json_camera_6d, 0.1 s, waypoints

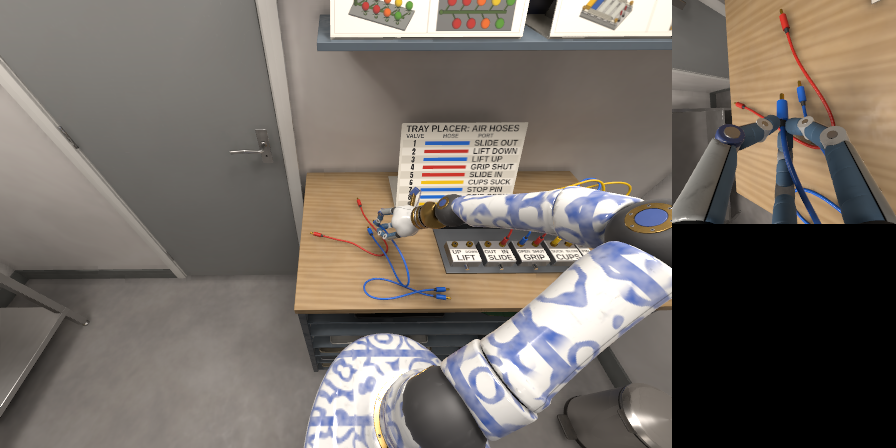R 138 8 826, -50 15 85, 57 80 19, 6, tips 0 -14 148, 8 6 147, -7 6 147. Base. Head 0 50. Camera 736, 0 -64 -77
{"arm": {"position": [0.138, 0.008, 0.826], "rotation": [0.651, -0.583, 0.486, 0.571, 0.798, 0.192], "gripper": 0.006, "thumb": [0.000, -0.014, 0.148], "index": [0.008, 0.006, 0.147], "middle": [-0.007, 0.006, 0.147]}, "base": [0.000, 0.000, 0.000], "head": [0.000, 0.873]}

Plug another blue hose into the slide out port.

{"arm": {"position": [0.168, -0.024, 0.749], "rotation": [0.615, -0.603, 0.507, 0.679, 0.732, 0.046], "gripper": 0.000, "thumb": [0.000, -0.012, 0.148], "index": [0.005, 0.004, 0.146], "middle": [-0.006, 0.005, 0.147]}, "base": [0.000, 0.000, 0.000], "head": [-0.003, 0.871]}
